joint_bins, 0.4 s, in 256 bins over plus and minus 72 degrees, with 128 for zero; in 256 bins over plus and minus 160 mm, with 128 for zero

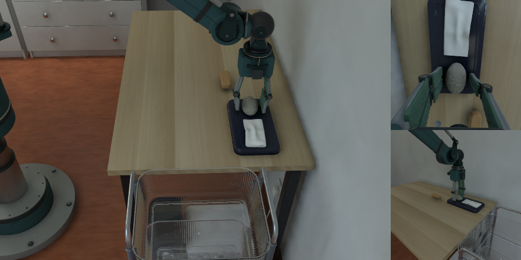R joints -38 59 125 0 90 84, 857 656 46, 0 0 -100, -71 -70 0, 78. Torso joints 153. Camera 1450 -285 940, -49 54 -68, 74 68 1

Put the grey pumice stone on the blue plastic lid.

128 124 125 128 128 128 121 128
